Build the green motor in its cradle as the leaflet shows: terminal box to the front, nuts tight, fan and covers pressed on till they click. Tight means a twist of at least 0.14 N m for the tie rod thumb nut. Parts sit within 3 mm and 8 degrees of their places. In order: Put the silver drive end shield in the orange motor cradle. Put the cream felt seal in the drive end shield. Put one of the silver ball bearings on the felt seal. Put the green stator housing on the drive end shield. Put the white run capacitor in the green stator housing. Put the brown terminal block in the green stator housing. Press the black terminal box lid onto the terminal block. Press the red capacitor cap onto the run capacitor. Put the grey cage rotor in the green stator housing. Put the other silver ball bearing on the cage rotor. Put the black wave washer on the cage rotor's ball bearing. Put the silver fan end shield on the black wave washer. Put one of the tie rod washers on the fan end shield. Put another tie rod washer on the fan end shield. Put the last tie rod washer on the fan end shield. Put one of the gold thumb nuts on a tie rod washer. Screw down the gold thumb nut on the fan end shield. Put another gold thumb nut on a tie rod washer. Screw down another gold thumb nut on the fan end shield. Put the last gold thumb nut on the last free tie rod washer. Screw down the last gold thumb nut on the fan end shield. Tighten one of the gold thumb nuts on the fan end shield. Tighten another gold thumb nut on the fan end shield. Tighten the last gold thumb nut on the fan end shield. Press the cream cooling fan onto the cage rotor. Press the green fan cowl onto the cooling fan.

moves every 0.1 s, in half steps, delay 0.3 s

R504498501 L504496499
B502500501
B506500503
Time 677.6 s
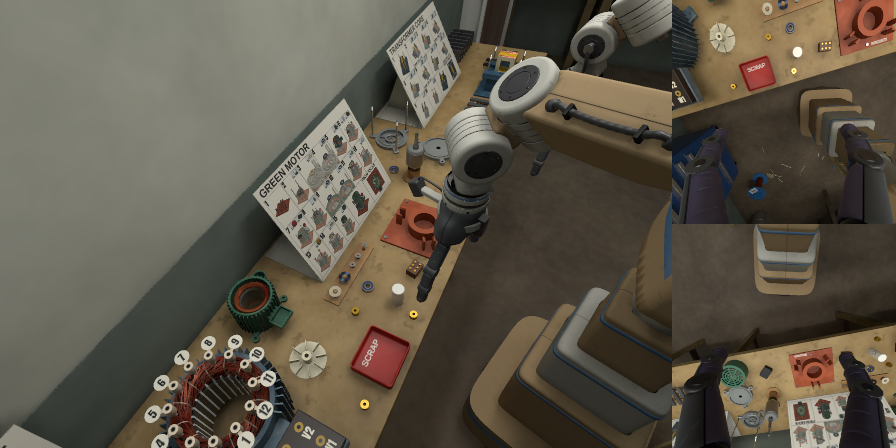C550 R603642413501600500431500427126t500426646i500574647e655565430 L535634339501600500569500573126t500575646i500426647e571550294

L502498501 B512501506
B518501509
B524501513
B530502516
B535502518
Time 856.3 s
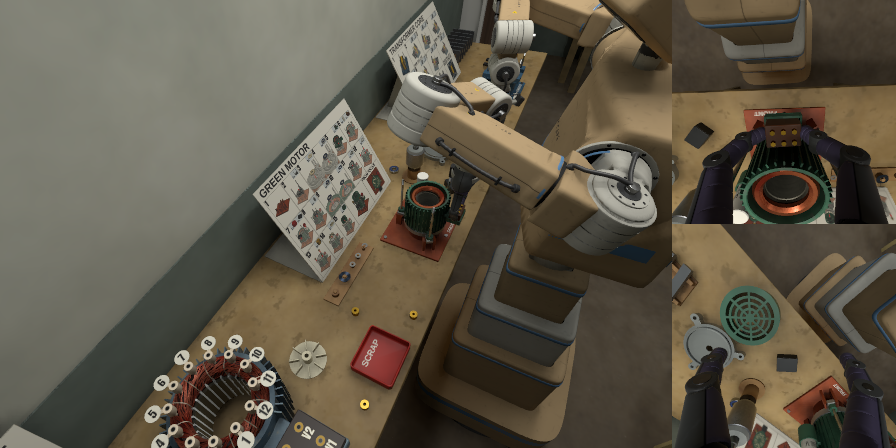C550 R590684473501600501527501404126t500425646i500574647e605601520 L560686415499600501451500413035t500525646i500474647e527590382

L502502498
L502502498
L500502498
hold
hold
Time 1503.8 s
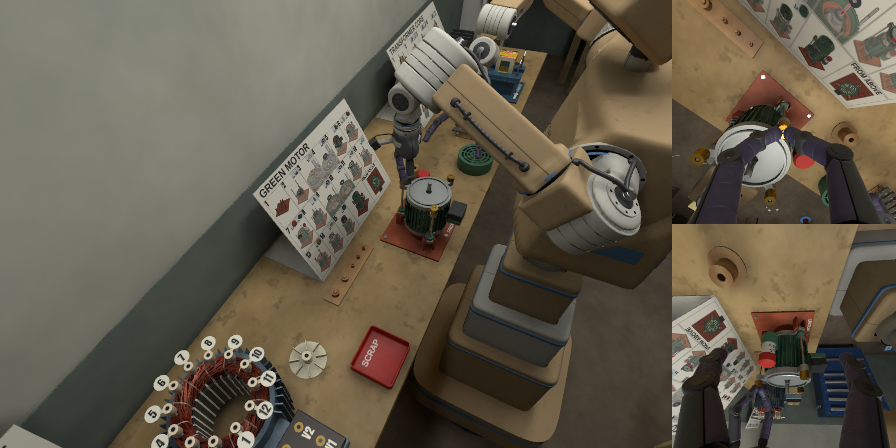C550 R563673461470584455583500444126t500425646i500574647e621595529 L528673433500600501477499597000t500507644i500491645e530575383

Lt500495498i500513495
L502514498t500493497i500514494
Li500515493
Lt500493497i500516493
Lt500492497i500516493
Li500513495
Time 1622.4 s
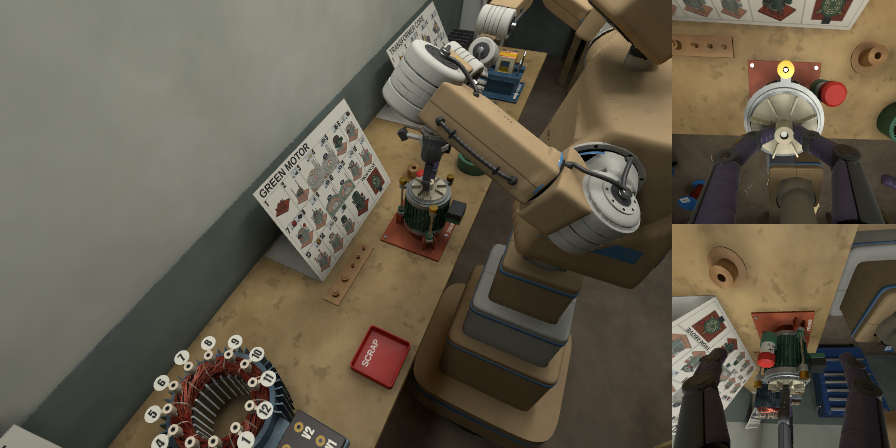C550 R563673461470584455583499444126t500425646i500574647e621595529 L543671425501600500542499591016t500517646i500484647e526577378

L502506496
L502508496
L502510496
hold
L502510496
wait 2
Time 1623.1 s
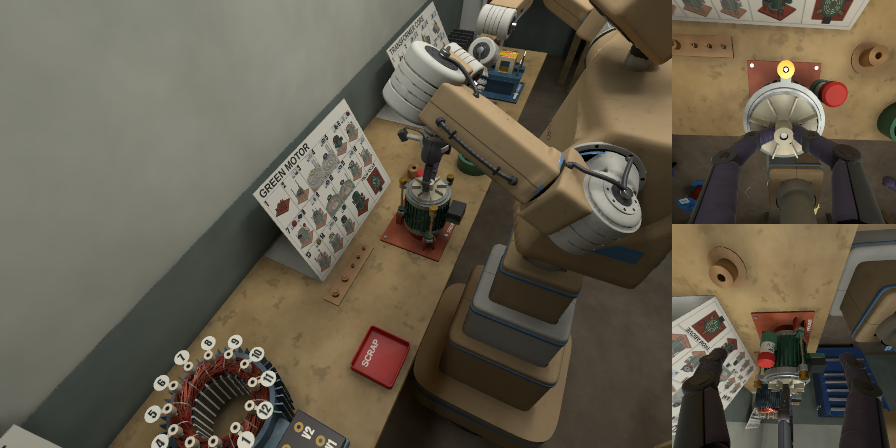C550 R563673461470584455583499444126t500425646i500574647e621595529 L543672425501600501542499591015t500516645i500484646e526578379

hold
hold
L502512496
L500514496
Li500509498
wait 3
L502510496
L502506496
L500502496
L500500496t500496499i500508498
L502496496
L502494496t500496499i500507498
L502492498
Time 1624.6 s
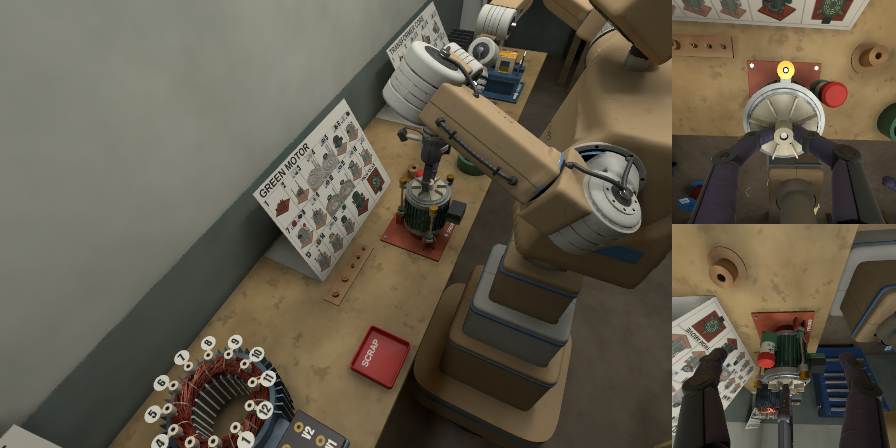C550 R563673461470584455583499444126t500425646i500574647e621595529 L543671425501600501542499591015t500516645i500484646e526578378

L502490498
L502490498
hold
L500492498
hold
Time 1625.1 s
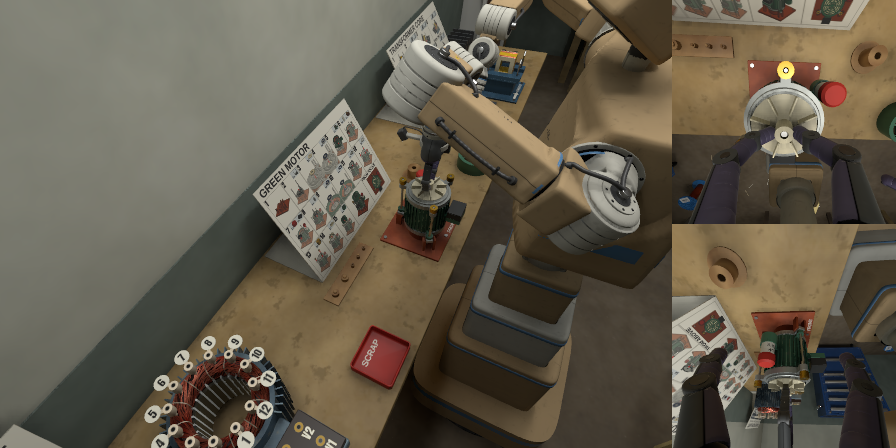C550 R563673461470584455583500444126t500425646i500574647e621595529 L543671425501600500542499591016t500517646i500484647e526577378

L502494496
hold
hold
hold
R508500504504506496500 Lt500498499i500504499
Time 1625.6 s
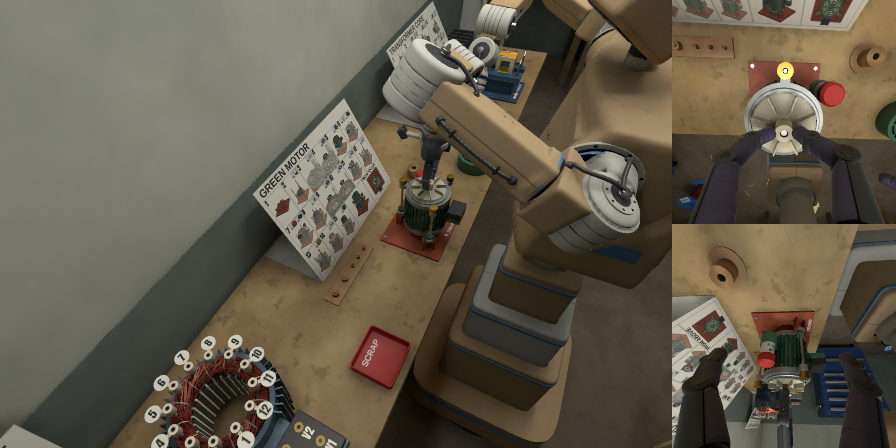C550 R563673461470584455583500444126t500425646i500574647e621595529 L543670425501600500542499591017t500517646i500484647e526577378

R518504514506512492500 L500494498t500501500i500501500
R528508526510520486500 L500482496t500502500i500498500
R534512534514526482500 L500468496t500504500i500496500
R539514537516528480500 L500456492t500507500i500491499
R539516537516528480500 L498452490500494498500i500493500
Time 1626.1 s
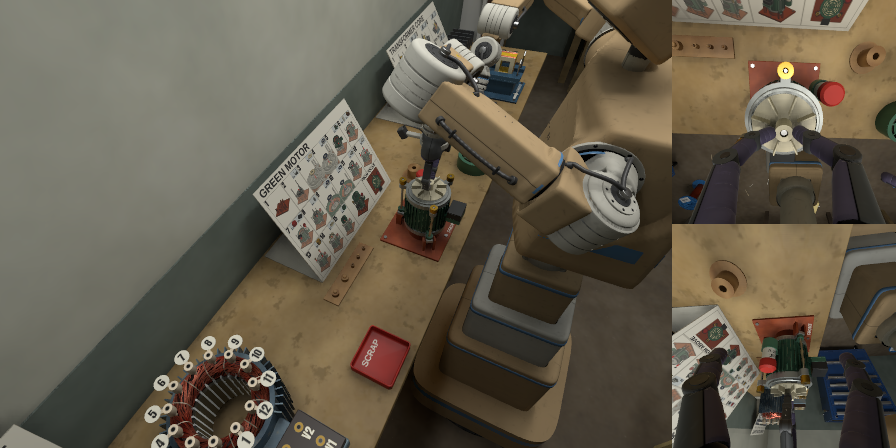C550 R567674464471587461578497437126t500425646i500574647e622594529 L543669425501600501542499591019t500518646i500483647e526576378

R541516537516528480500 L492462480502482494500
R539514539516528480500 L486476470504472488500
R539516537516528480500e488482490 L481488462504466486500e465506442
R537518535516528480500 L481494460504466486500e467508440
R536524533516528480500 L481496460504466486500
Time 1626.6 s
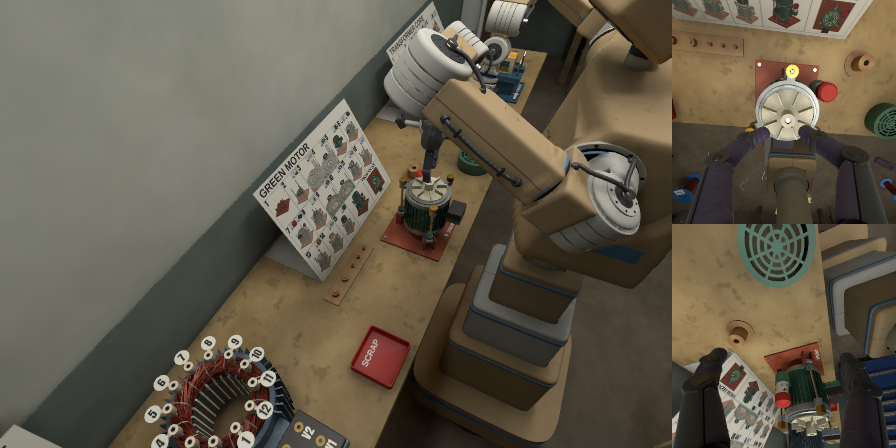C550 R577679476480596479558494419126t500425646i500574647e623590529 L541659422505600503532496595033t500525646i500475647e524572370

R536534531514524482500 L481496460506466486500
R534546530512520484500 L481496460506466486500
R530552526510518486500 L481496460504466486500
R530554522510516490500 L481496460504464486500
R528550518508512492500 L483498460504466488500
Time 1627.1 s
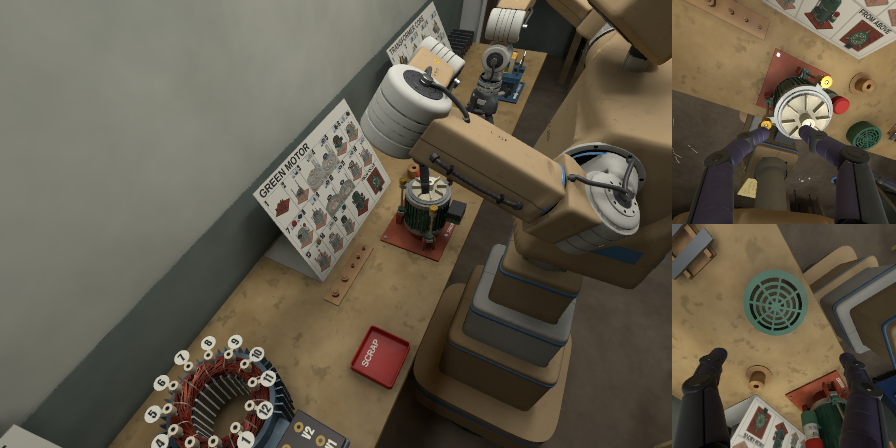C550 R587687485493600494538497407126t500425646i500574647e619591527 L536658413515598511501489599033t500525646i500475647e515575353

R522540512506508494500 L485502460504466488500
R514526508504506496500 L485506464504466486500
R506512504 L486510466506466486500
L488514466506466486500
L488514468506466486500
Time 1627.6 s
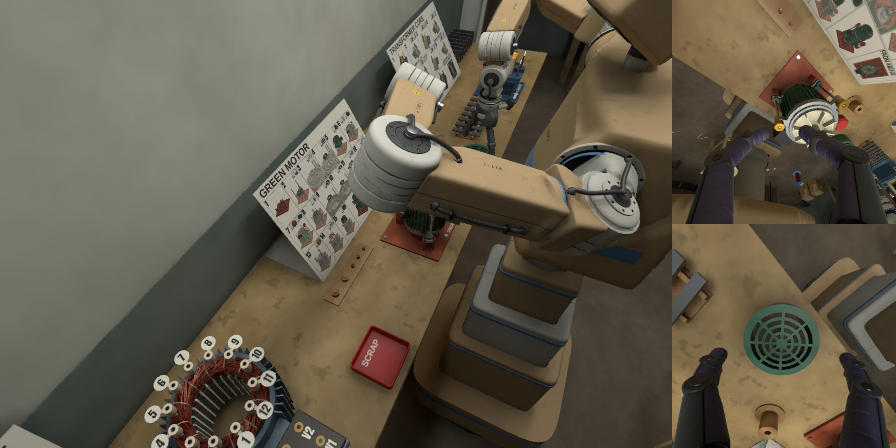C550 R593699490500600500528500404126t500425646i500574647e616599527 L531659403522595521468487594033t500525646i500475647e511581335

L488516468504466486500
L488516466504466488500
L488516466504464488500
L486514466506464486500
L486516466506466486500e519526444
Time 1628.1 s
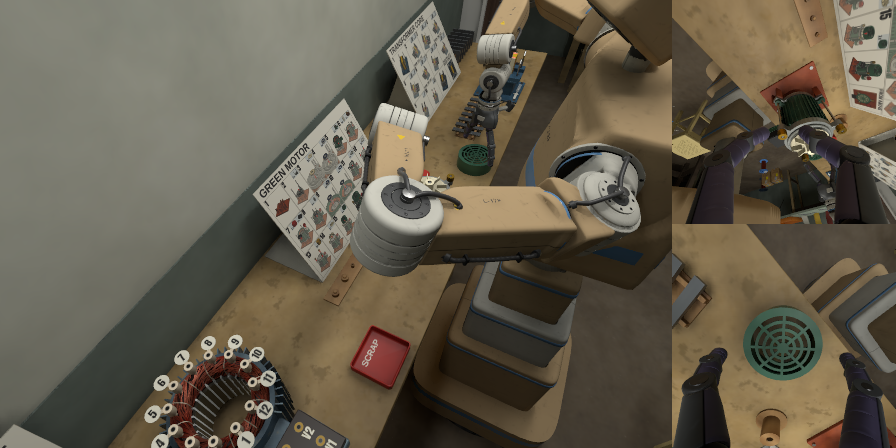C550 R593700490500600500527500404126t500425646i500574647e616599528 L528663395526591532440489579033t500525646i500475647e511590318

L486516468506466486500
L486516470504466488500
L488516474504470488500
L490514476504474490500
L492508482504480492500
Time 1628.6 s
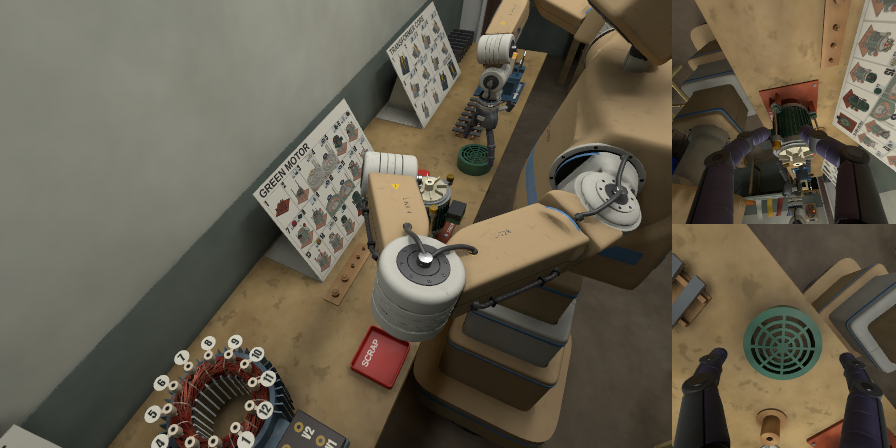C550 R593700490500600500527500404126t500425646i500574647e616599528 L524667388525586544419494558033t500525646i500475647e515596305

L496504486502486496500
L498502492500492498500
hold
hold
hold
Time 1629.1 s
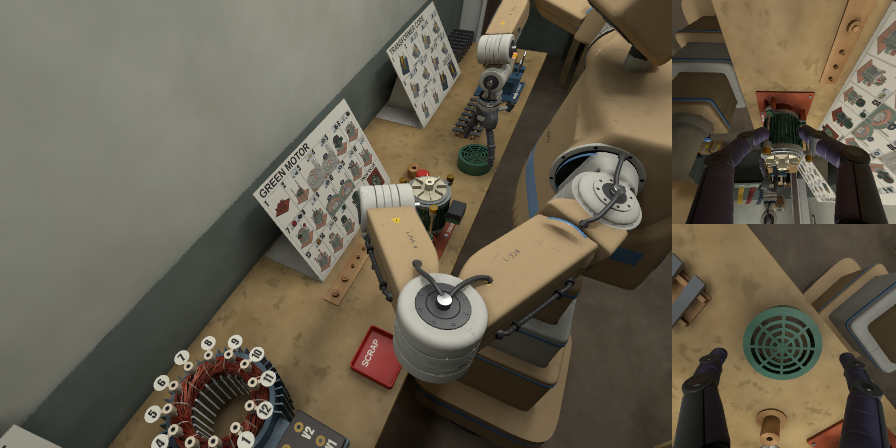C550 R593700490500600500527500404126t500425646i500574647e616599527 L521671383522583551409499541033t500525646i500475647e520601296

hold
L504496502
R504498502 L504496504
L504496504
hold
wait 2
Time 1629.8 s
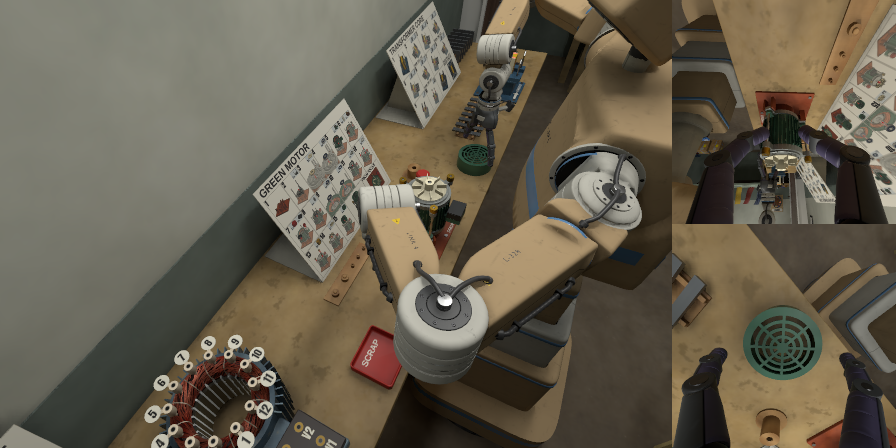C550 R593700490500600500527500404126t500425646i500574647e616599528 L521671384522583550409500541033t500525646i500475647e520601296

R502506500t500502501i500498501
R502514502t500506502i500492503
R502524504t500503500i500498500
R502528504t500503501i500495501
R504528500t500506502i500491502e498532502
R502526500t500499500i500501500e500534502 Le498502504
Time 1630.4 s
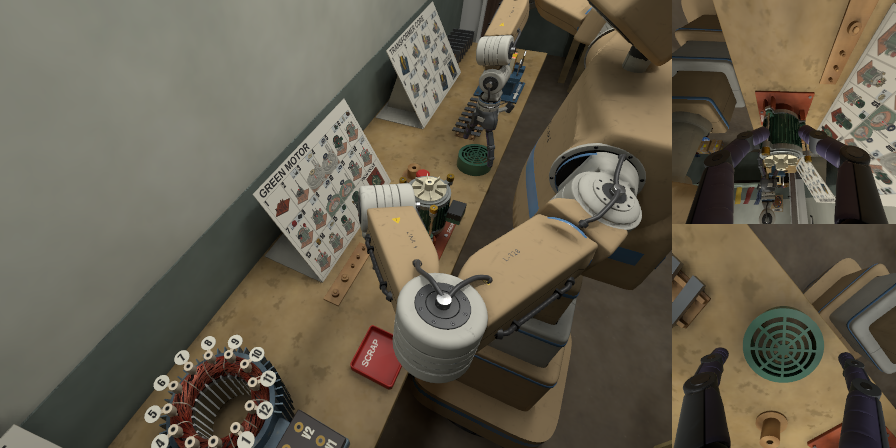C550 R593702490500600500528500404126t500428647i500572648e616601528 L521671384522583550409500541033t500525646i500475647e520601296

R504520498t500502500i500498500e500530504
R502514498t500497498i500504498e500522500 Le498496502
Rt500502500i500497500e500516500
Rt500499499i500503498
hold
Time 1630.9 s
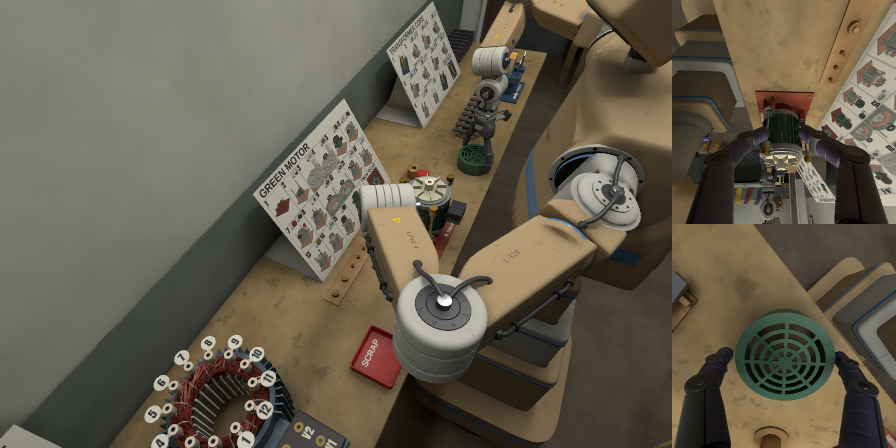C550 R593710491501600500527500404118t500432648i500566649e616609528 L521671384522583550409499541033t500525646i500475647e520603296

R502498500
hold
hold
Rt500505500i500496500
hold
Rt500505500i500496500
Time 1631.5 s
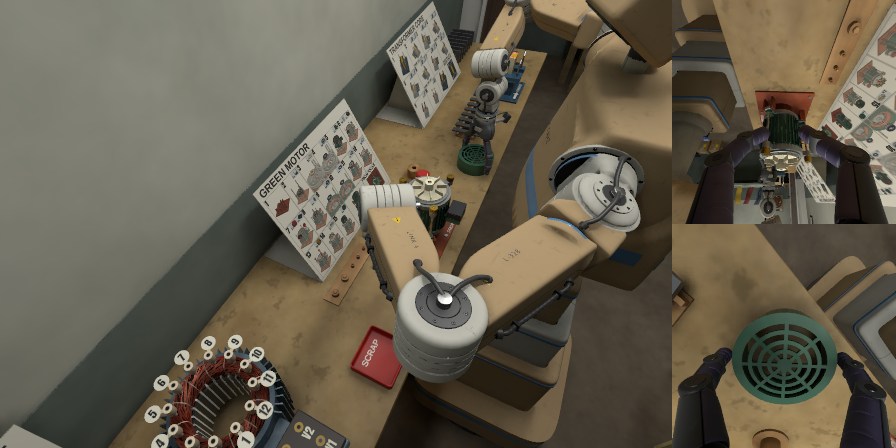C550 R593710491500600500527500404112t500436647i500565647e616609528 L521671384522583550409500541033t500525646i500475647e520601296

Ri500496500
Ri500496500
Rt500501500i500496500
Rt500502500i500496500
Rt500503500i500496500
Rt500503500i500501500
Rt500501500i500497500
Rt500504501i500490501
Rt500506501i500485501
Rt500507501i500488502
Rt500510501i500487501
hold
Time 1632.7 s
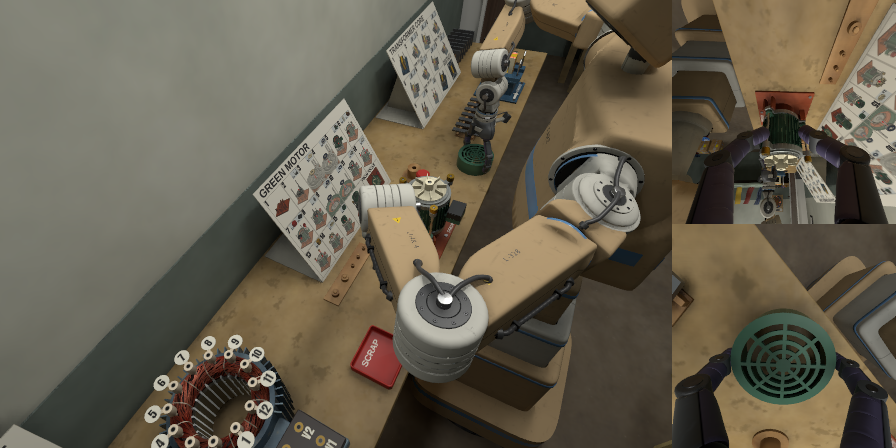C550 R593710491500600500527500404102t500440646i500558647e616609528 L521671384522583550409500541033t500525646i500475647e520601296

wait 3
R502494500
R502488500
R502478498
R502466498
R504450500
R504438500
R498434496500502500500
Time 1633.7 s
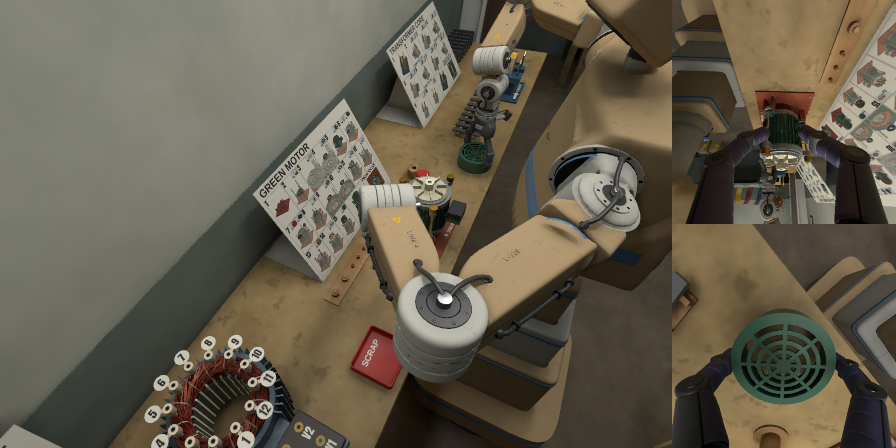C550 R593706491500600500527500404102t500440646i500558647e617607529 L521671384522583550409500541033t500525646i500475647e520601296

R490436490500506498500
R484438484500514498500
R480440480500522500500
R478442476500526500500
R474442474500528500500e476452474
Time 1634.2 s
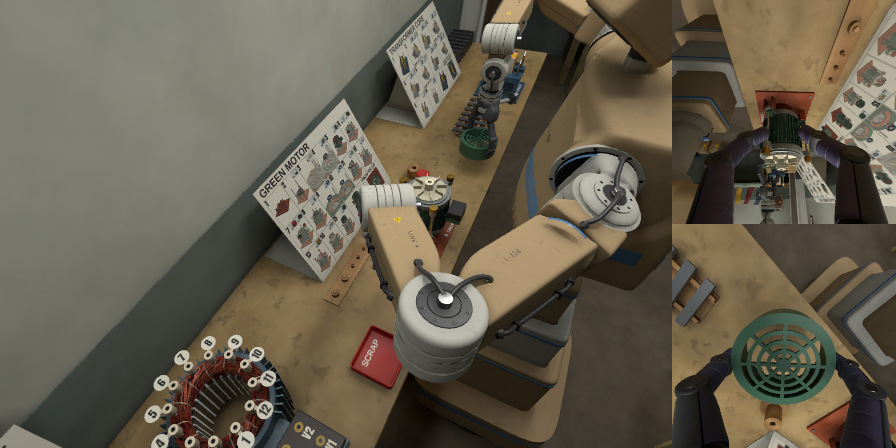C550 R592692489500600500524500403102t500440646i500558647e618598528 L521671384522583550409500541033t500525646i500475647e520601296

R474444474500526498500
R474442474500526498500
R474444474500526500500e484458472
R474446474500528500500e488448468
R474450474498526500500e490450468
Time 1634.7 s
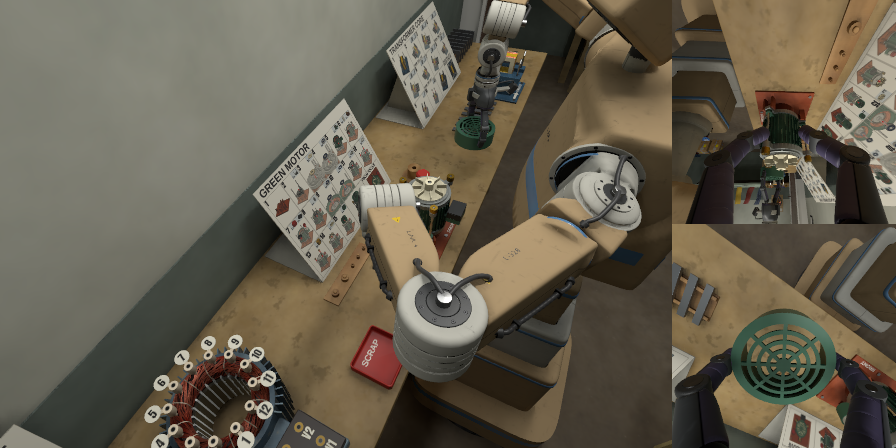C550 R584676482501600501498501400102t500440646i500558647e612584521 L521671384522583550409500541033t500525646i500475647e520601296

R478456474498522500500
R484464482500516500500
R490474490500510500500
R496486496
hold
